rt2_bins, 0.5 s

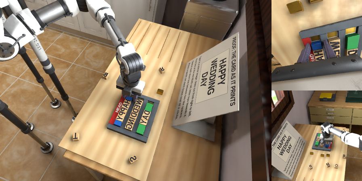R 666 226 43, -1 0 -100, 96 27 0, 40. Base. Camera 897 -122 710, -28 49 -82, 81 58 7

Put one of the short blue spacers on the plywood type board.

0 128 128 128 128 128 128 204 128 128 128
